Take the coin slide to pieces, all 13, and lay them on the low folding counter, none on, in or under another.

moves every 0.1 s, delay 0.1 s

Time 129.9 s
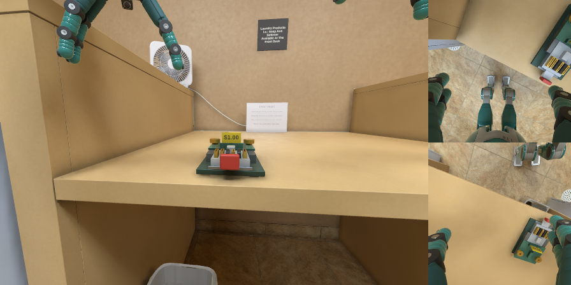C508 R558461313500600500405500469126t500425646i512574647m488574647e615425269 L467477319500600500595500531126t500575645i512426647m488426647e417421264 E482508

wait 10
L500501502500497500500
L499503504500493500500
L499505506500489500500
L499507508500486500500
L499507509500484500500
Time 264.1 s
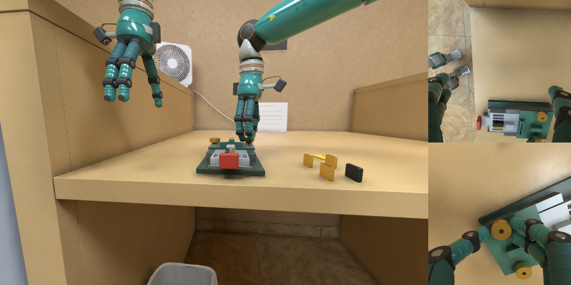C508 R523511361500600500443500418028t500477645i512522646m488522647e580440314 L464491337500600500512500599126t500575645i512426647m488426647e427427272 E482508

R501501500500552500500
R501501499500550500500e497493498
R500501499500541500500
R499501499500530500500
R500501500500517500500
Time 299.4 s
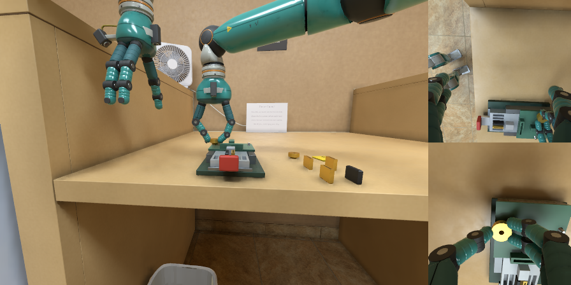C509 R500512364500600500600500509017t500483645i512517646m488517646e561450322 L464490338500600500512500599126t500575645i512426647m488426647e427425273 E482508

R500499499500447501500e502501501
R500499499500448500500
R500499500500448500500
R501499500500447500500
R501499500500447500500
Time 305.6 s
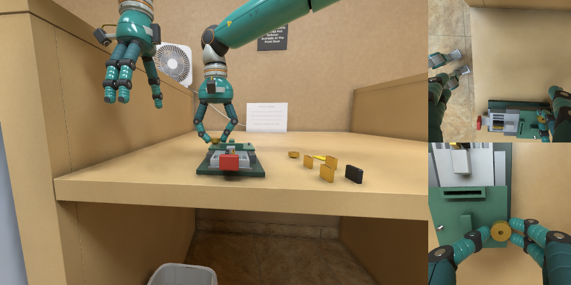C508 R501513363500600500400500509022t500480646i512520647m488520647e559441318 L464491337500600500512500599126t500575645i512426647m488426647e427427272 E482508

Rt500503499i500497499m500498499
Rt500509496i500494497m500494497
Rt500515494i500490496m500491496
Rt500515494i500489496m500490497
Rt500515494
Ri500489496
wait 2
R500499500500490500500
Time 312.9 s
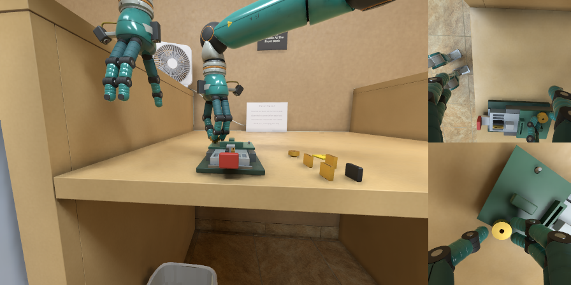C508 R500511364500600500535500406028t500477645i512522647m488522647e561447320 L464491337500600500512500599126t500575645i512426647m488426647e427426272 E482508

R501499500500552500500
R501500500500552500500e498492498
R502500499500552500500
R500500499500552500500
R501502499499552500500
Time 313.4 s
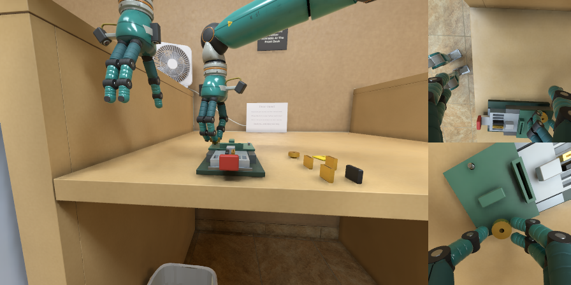C508 R501512364500600501443501418028t500477645i512522647m488522647e560445319 L464491337500600500512500599126t500575645i512426647m488426647e427426272 E482508

R500501500500552500500
R500501499500551500500
R500502499500541500500e497493497
R500501499500530500500
R500501499500516500500
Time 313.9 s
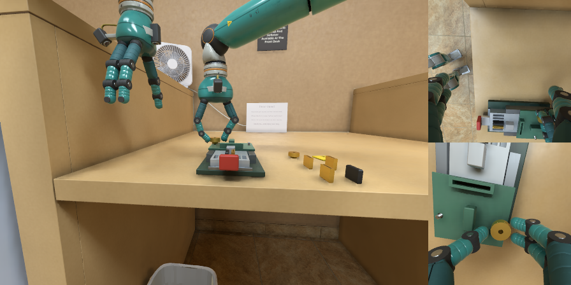C508 R501513364500600500400500495028t500477645i512522647m488522647e559442318 L464491337500600500512500599126t500575645i512426647m488426647e427427272 E482508

R500499500
hold
R500500500500500500500t500504500i500495500m500496500
Rm500495500
Rt500504500i500495500m500495500
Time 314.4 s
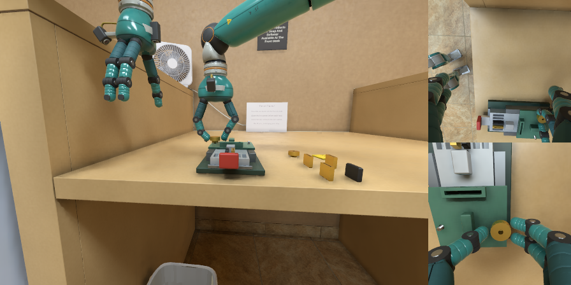C508 R501512363500600500400500509027t500477645i512521647m488522647e559441318 L464491337500600500512500599126t500575645i512426647m488426647e427426272 E482508

Rt500504500i500495500m500495500
Rt500502499i500497499m500498499
Rt500508497i500493497m500494498
Rt500513495i500490496m500491496
Rt500514494i500489496m500490496
Rt500514494i500488496m500490496
Rt500514495
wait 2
R500500501500489500500
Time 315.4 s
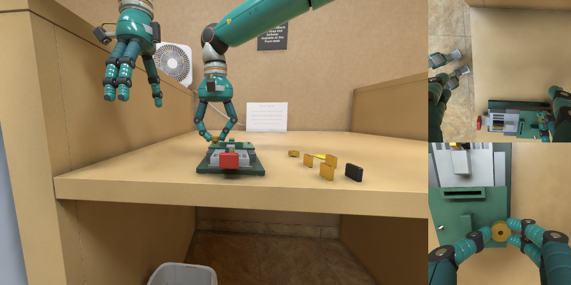C508 R501512363500600500400500509017t500482645i512517646m488516646e559441318 L464491337500600500512500599126t500575645i512426647m488426647e427426272 E482508

R500500501500477500500
R500500501500464500500
R500500501500453500500
R500500502500448500500
R499500502500448500500
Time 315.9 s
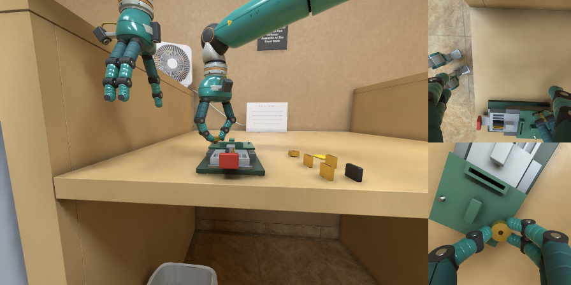C508 R501512364500600500413500451017t500482645i512517646m488516646e560443319 L464491337500600500512500599126t500575645i512426647m488426647e427426272 E482508

R499499501500448500500
R499499501500448500500e500503501
R498500501500448500500
R498500501500448500500
R498499501500448500500
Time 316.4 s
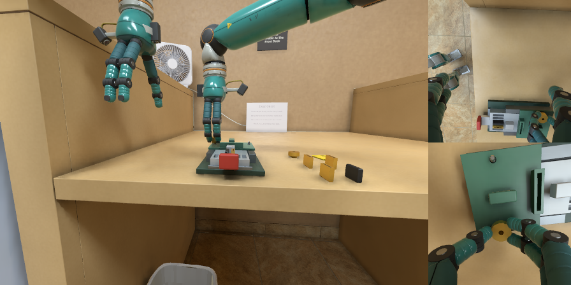C508 R500513364500600500491500400017t500482645i512517647m488517646e560446320 L464491337500600500512500599126t500575645i512426647m488426647e427426272 E482508

R498499501500448500500
R498500500500448501500
R498499500500447501500e502502500
R498499500500448500500
R498499499501448500500
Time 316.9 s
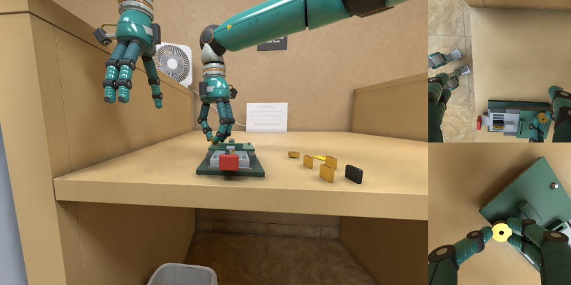C508 R500513364500600500577500437017t500483645i512517647m488517646e561450321 L464491337500600500512500599126t500575645i512426647m488426647e427426272 E482508

R499499499500448501500
R499499499500448501500
R499499499500447500500
R500499499500448500500
R500499499500448500500e501501501
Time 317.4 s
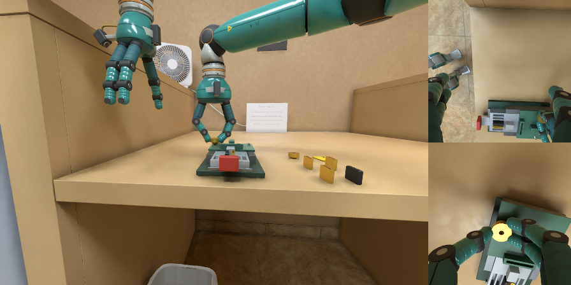C509 R500512364500600500596500529017t500483645i512517647m488517646e561451322 L464490338500600500512500599126t500575645i512426647m488426647e428425273 E482508

R500499499500448500500
R501500499500447500500
R501500500500447500500
R501500500500448500500
R501499500500448500500
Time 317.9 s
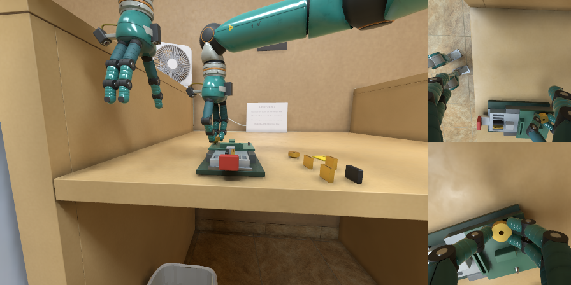C508 R500513363500600500530500595017t500483645i512517647m488517646e562454321 L464491337500600500512500599126t500575645i512426647m488426647e427426272 E482508

R501500500500448500500e501500500
R501500500500450500500
R501500500500459500500
R501501500500470500500
R500500501500484500500
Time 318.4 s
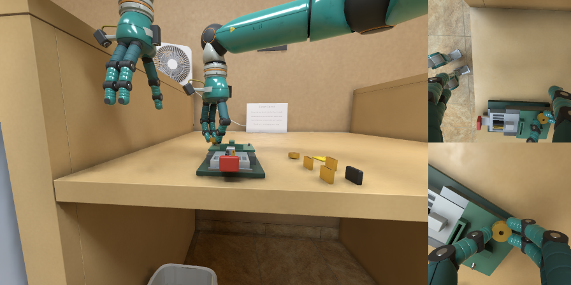C509 R501512364500600500447500585017t500483645i512517647m488517646e563454323 L464490338500600500512500599126t500575645i512426647m488426647e428425273 E482508

hold
R500499500500499500500
hold
hold
R500499500i500487495m500489497
R500497500
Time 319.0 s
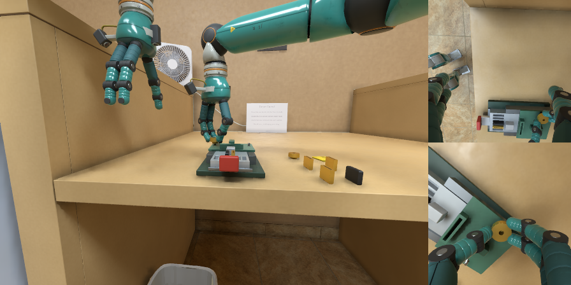C509 R501511364500600500440500580017t500483645i512517647m488517646e563454323 L464490338500600500512500599126t500575645i512426647m488426647e428425273 E482508

R500496500
R500494500500501500500
R500492500500506500500
R501490500500513500500
R507490500500522500500
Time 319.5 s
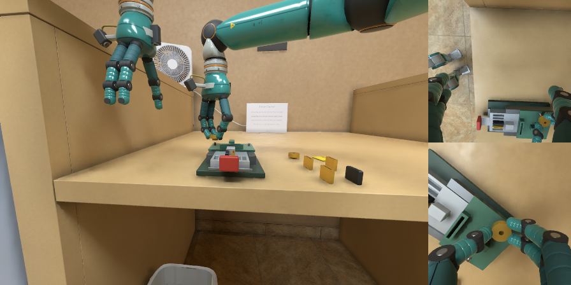C509 R501509364500600500443500582017t500483645i512517647m488517647e563453323 L464490338500600500512500599126t500575645i512426647m488426647e428425273 E482508

R514492501500528500500
R520496501499532500500
R523498501499534500500
R524499501500534500500e519494495
R524499501500533500500
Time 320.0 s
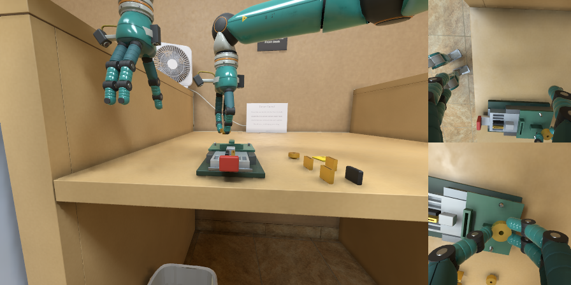C509 R509505364500600500491500600017t500483645i512517647m488517647e570451321 L464490338500600500512500599126t500575645i512426647m488426647e428425273 E482508

R524499500500533500500
R523499500500533500500
R522502501500534499500
R521504501499534500500
R520506501500534500500
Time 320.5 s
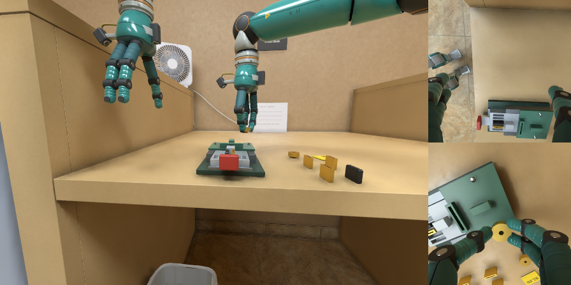C508 R521506364500600500552500586017t500483645i512517647m488517647e580450317 L464491337500600500512500599126t500575645i512426647m488426647e427426272 E482508

R520507500500534500500e514497494
R520507500500535500500
R520507501500535500500
R519508501500534500500
R518510501500533500500
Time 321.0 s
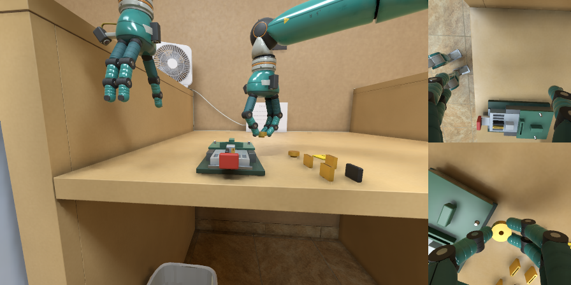C508 R532509364500600500593500537017t500483645i512517647m488517647e588450314 L464491337500600500512500599126t500575645i512426647m488426647e427426272 E482508

R513514500500527500500
R508517499500519500500
R504517500500512500500
R502515501500508500500
R500512500500506500500
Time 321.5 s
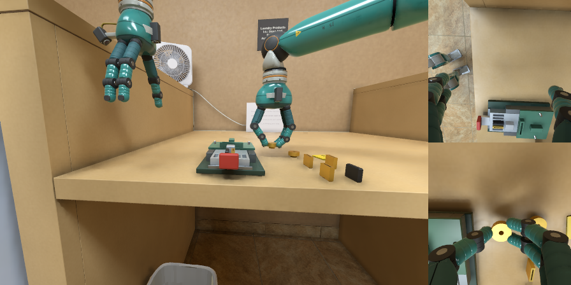C508 R539517364500600500600500494017t500483645i512517647m488517647e592452312 L464491337500600500512500599126t500575645i512426647m488426647e427426272 E482508

R500509500500504500500
R499506500
R499503500
R500502500
Rt500509496i500490496m500492497
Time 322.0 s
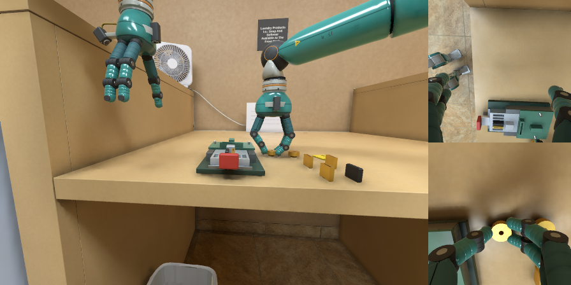C508 R538522364500600500599500488017t500483645i512517647m488517647e592454313 L464491337500600500512500599126t500575645i512426647m488426647e427426272 E482508

R500501500t500503499i500497499m500497499
Rt500499500i500501500m500501500
Rt500499500i500502500m500503500
Rt500498500i500503500m500504500
Rt500497500i500504500m500504500
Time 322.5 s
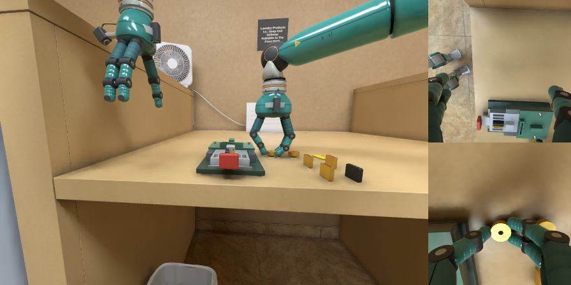C508 R538522364500600500599500488020t500480645i512518647m488518647e592454313 L464491337500600500512500599126t500575645i512426647m488426647e427426272 E482508

Rt500497500
Ri500503500m500502500
hold
Rt500499500
Rt500499500
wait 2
R500494500
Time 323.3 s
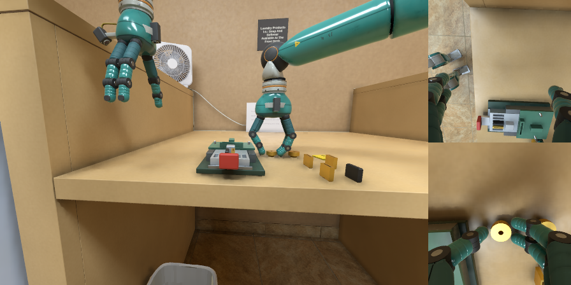C508 R538522364500600500599500488029t500476645i512523647m488523647e592454313 L464491337500600500512500599126t500575645i512426647m488426647e427426272 E482508

R500488500i500499500
R500482500e498490499
R500478500t500501500m500499500
R498476500
R496479499i500499500
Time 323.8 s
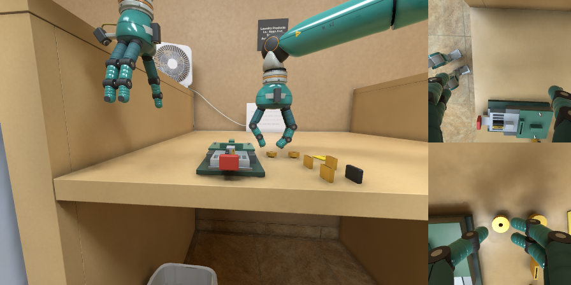C508 R538515364499600500599501488029t500476645i512522647m488523647e592451312 L464491337500600500512500599126t500575645i512426647m488426647e427426272 E482508

R490483499
R484489498
R480495497m500499500
R477498496
R475498496t500504499i500497499m500497499
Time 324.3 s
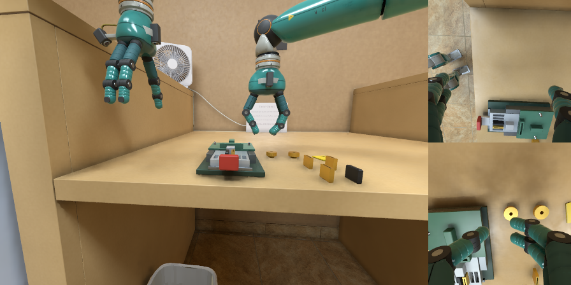C508 R532508363500600500599500488027t500477645i512522647m488522647e588449313 L464491337500600500512500599126t500575645i512426647m488426647e427427272 E482508

R474498496t500502500i500499500m500499500
R475499496t500504499i500497499m500497499
R476499496t500499500i500501500m500501500
R476499496t500503499i500497499m500497499
R477500496t500499501i500500501m500500501e482496504
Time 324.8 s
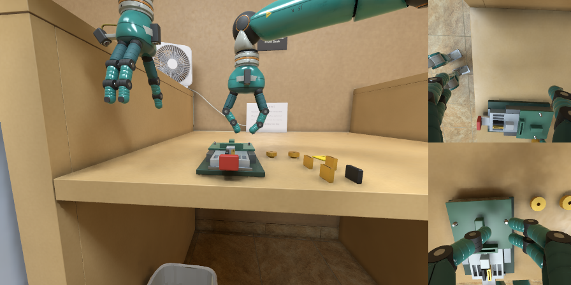C508 R519507361500600500599500488022t500480645i512520646m488519646e579448317 L464491337500600500512500599126t500575645i512426647m488426647e427426272 E482508

R484504498
R492508499m500501501
R497510499
R499509500
hold
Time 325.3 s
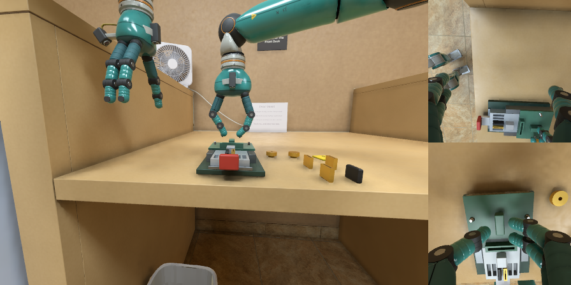C508 R511509360500600500599500488023t500479646i512520647m488519647e574448318 L464491337500600500512500599126t500575645i512426647m488426647e427426272 E482508

hold
R500500500
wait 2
R500501500
R500502500t500501500i500498500m500499500
R500504500i500499500
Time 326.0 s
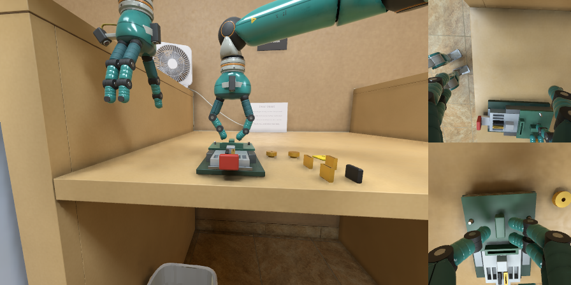C508 R511511360500600500599500488023t500479646i512520647m488519647e574449319 L464491337500600500512500599126t500575645i512426647m488426647e427426272 E482508

R500506500
R500506500
R500504500
R501502500
R501502500
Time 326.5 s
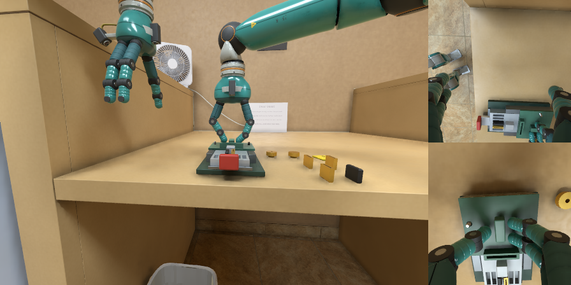C508 R511513360500600500599500488021t500480645i512519647m488518647e574450319 L464491337500600500512500599126t500575645i512426647m488426647e427426272 E482508

hold
hold
Rt500504500i500495500m500496500
Rt500505500i500494500m500495500
Rt500505500i500494500m500495500
Rt500502499i500498499m500498499
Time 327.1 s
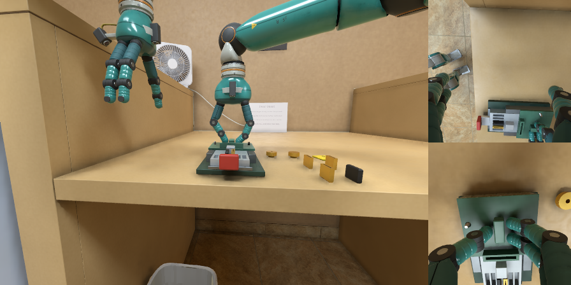C508 R511514360500600500599500488015t500483646i512515647m488516647e574450319 L464491337500600500512500599126t500575645i512426647m488426647e427426272 E482508

Rt500507497i500494497m500495498
Rt500513494i500490495m500490496
Rt500516493i500487495m500488495
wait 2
R499498500
R499497500
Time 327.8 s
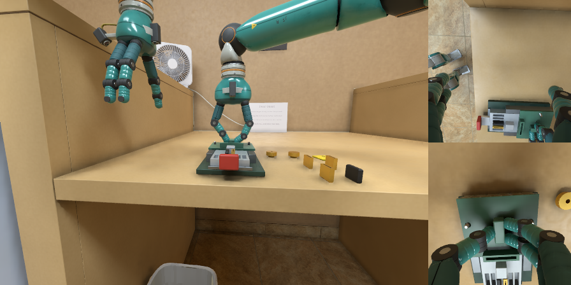C508 R511514360500600500599500488008t500486645i512512646m488513646e574450319 L464491337500600500512500599126t500575645i512426647m488426647e427426272 E482508

R500496500
R500495500
R500494500
R499494500
R500495500
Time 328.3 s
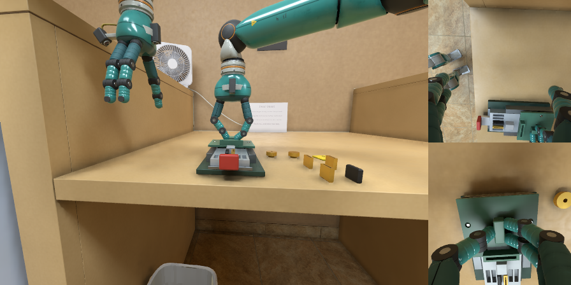C508 R511512360500600500599500488008t500486645i512512646m488513646e574450319 L464491337500600500512500599126t500575645i512426647m488426647e427426272 E482508

R500495500
R500495500
R500494500
R500492500
R500489500
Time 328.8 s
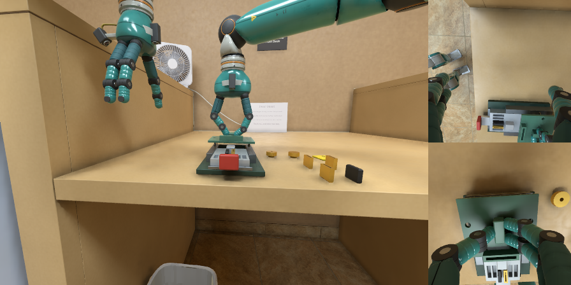C508 R511509360500600500599500488008t500487645i512512646m488513646e574449318 L464491337500600500512500599126t500575645i512426647m488426647e427426272 E482508

R500488500
R500488500
R500489500
R500490500
R500492500
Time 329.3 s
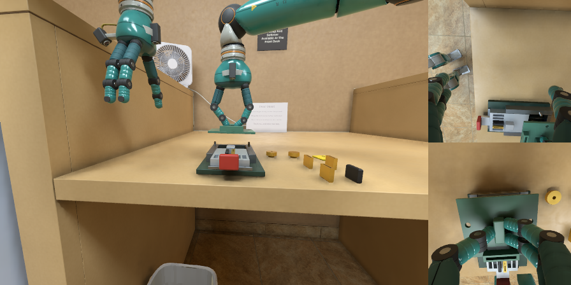C508 R511504360500600500599500488008t500487645i512512646m488513646e573446318 L464491337500600500512500599126t500575645i512426647m488426647e427426272 E482508

R500494500
hold
hold
hold
R506500502
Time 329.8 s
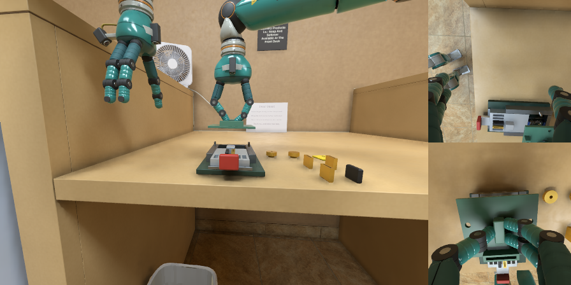C508 R511501360500600500599500488008t500487645i512512646m488513646e573446318 L464491337500600500512500599126t500575645i512426647m488426647e427426272 E482508

R513500504
R520500508
R524501511
R527501512
R528501512
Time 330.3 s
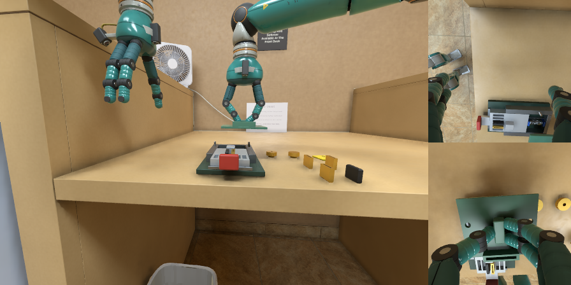C508 R520502364499600500599501488008t500487645i512512646m488513646e578446317 L464491337500600500512500599126t500575645i512426647m488426647e427426272 E482508

R528501512
R528501511e511499496
R527500511
R527500511
R527501511
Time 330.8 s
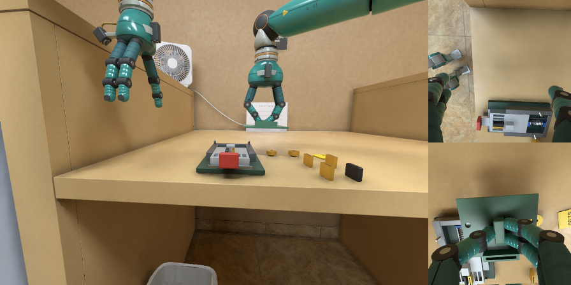C508 R535502370499600500599501488008t500487645i512512646m488513646e585447315 L464491337500600500512500599126t500575645i512426647m488426647e427426272 E482508

R527502511
R526503511500500499500
R525505511
R524509512
R523512512
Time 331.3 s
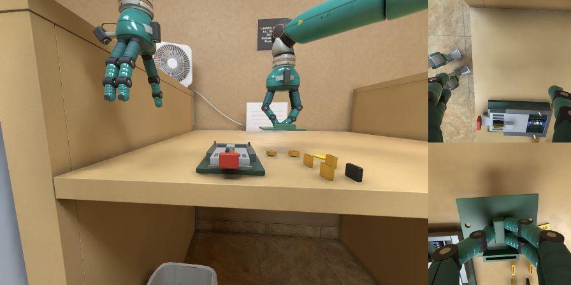C508 R550504376500600500599500488008t500487645i512512646m488513646e589449313 L464491337500600500512500599126t500575645i512426647m488426647e427426272 E482508

R522515511
R521516511
R521516511
R519516511
R514516508
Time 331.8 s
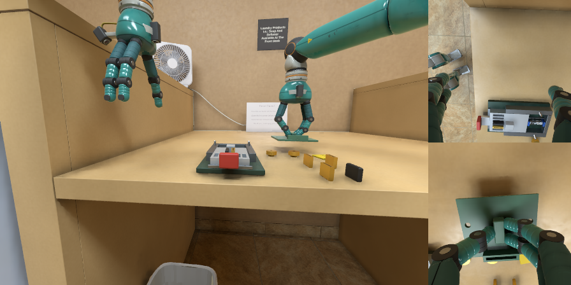C508 R562513383500600500599500488008t500487645i512512646m488513646e591453314 L464491337500600500512500599126t500575645i512426647m488426647e427426272 E482508

R508515504
R503513501
R501510500
R500506500
R500504500
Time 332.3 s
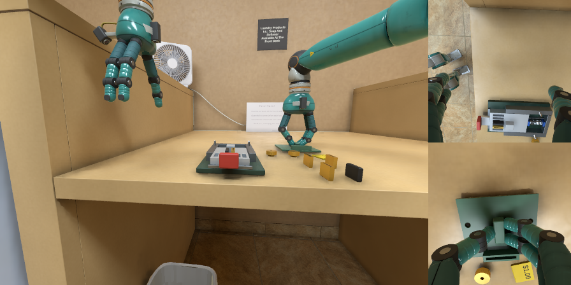C508 R565520384500600500599500488008t500487645i512512646m488513646e591457314 L464491337500600500512500599126t500575645i512426647m488426647e427426272 E482508

hold
R500502500t500511496i500491497m500491497
Rt500504499i500497499m500497499
Rt500499500i500501500m500501500
Rt500498500i500502500m500502500
Rt500497500i500503500m500503500
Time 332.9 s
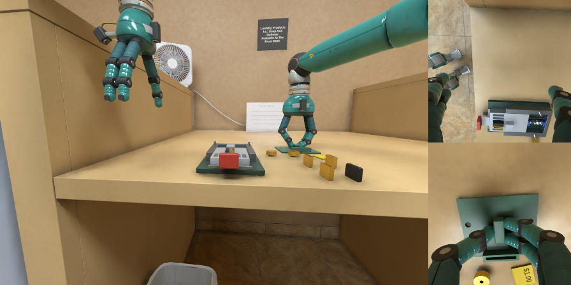C508 R565521384500600500599500488010t500485645i512513646m488513646e591458315 L464491337500600500512500599126t500575645i512426647m488426647e427426272 E482508

Rt500496500i500504500m500504500
hold
Ri500504500m500503500
Rt500498500m500502500
Rm500502500
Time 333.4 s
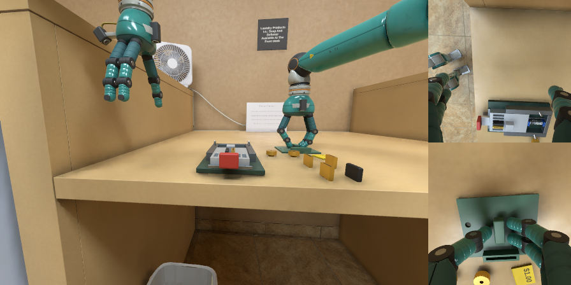C508 R565521384500600500599500488020t500481645i512518647m488518646e591458315 L464491337500600500512500599126t500575645i512426647m488426647e427426272 E482508

hold
hold
hold
R500494500e499494499
R499487500
R495481499
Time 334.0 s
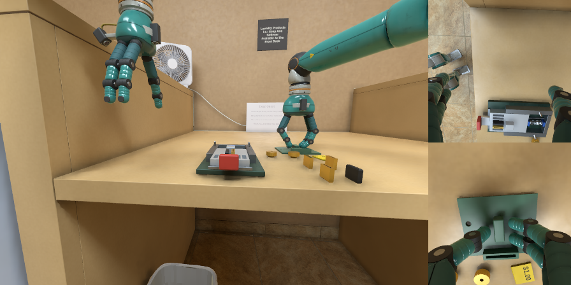C508 R565520384500600500599500488023t500479645i512520647m488520646e591458314 L464491337500600500512500599126t500575645i512426647m488426647e427426272 E482508

R490481496
R482483492
R476490489
R473493488
R471494487
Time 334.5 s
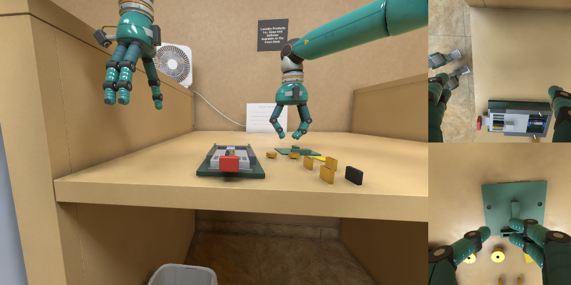C509 R556511382500600500599500488023t500479645i512520647m488520646e590452315 L464490338500600500512500599126t500575645i512426647m488426647e428425273 E482508

R471494487
R471494488
R471495488t500503499i500497499m500498499
R471495487t500499500i500499500m500501500
R472495487t500503499i500497499m500498499e490493502
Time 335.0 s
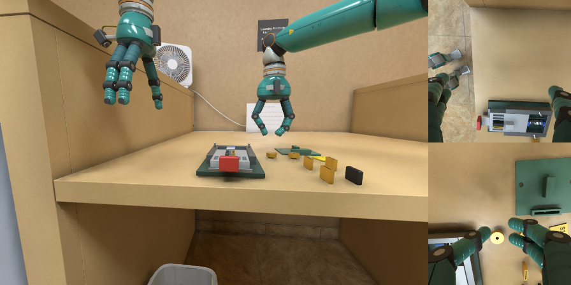C509 R540508375500600500599500488021t500481645i512519646m488519646e587450316 L464490338500600500512500599126t500575645i512426647m488426647e428425273 E482508

R472495487t500500501i500500501m500500501
R471497488t500504499i500498499m500498500
R470498489500500499500t500509497i500493498m500493498
R470501489499500498500t500499500i500501500m500500501
R471501489499500498500t500497501i500502501m500502501
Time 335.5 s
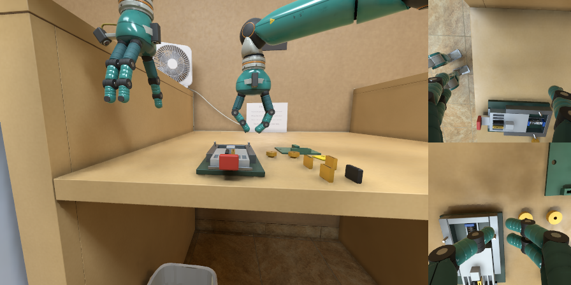C508 R524507367502600500599498488011t500486643i512514645m488515645e580449317 L464491337500600500512500599126t500575645i512426647m488426647e427426272 E482508

R472502489500500498500t500495502m500503501
R474503490500500498500
R482508493
R490513496
R497514499
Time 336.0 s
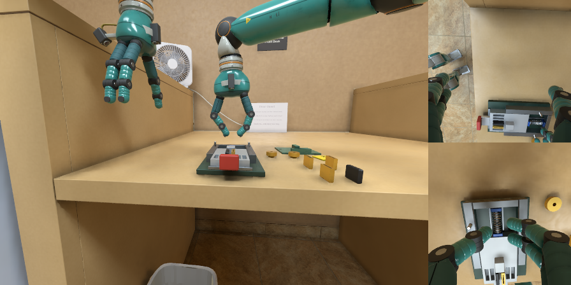C508 R512510362505600500599495488019t500481645i512517646m488518646e570449319 L464491337500600500512500599126t500575645i512426647m488426647e427426272 E482508

R499512500
hold
hold
R500500500
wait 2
R500501500
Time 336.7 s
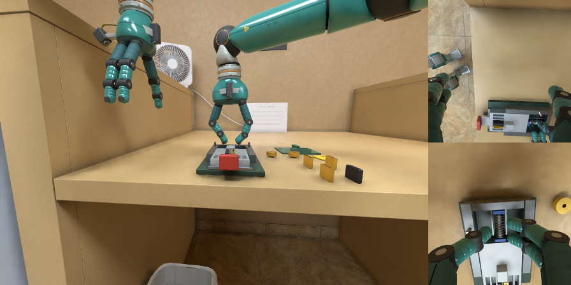C508 R511514362505600500599495488019t500481645i512517646m488518646e570451320 L464491337500600500512500599126t500575645i512426647m488426647e427426272 E482508

R500502500
R500504500500500499500
R500506500
R500506500
R500506499e499499500
